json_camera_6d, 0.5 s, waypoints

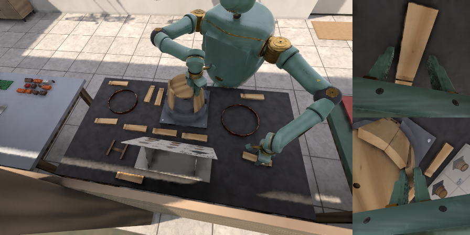R 107 -130 897, 12 58 80, 56 63 -54, 11. L 438 216 910, 6 52 85, 35 -81 47, 56. Base. Camera 943, -6 -52 -85
{"right": {"position": [0.107, -0.130, 0.897], "rotation": [0.822, -0.511, 0.251, 0.557, 0.631, -0.540], "gripper": 0.011}, "left": {"position": [0.438, 0.216, 0.910], "rotation": [-0.933, -0.273, 0.235, 0.355, -0.810, 0.467], "gripper": 0.056}, "base": [0.000, 0.000, 0.000]}

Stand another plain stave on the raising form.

{"right": {"position": [0.104, -0.134, 0.903], "rotation": [0.816, -0.519, 0.254, 0.562, 0.611, -0.558], "gripper": 0.000}, "left": {"position": [0.439, 0.224, 0.924], "rotation": [-0.933, -0.273, 0.234, 0.355, -0.810, 0.467], "gripper": 0.056}, "base": [0.000, 0.000, 0.001]}
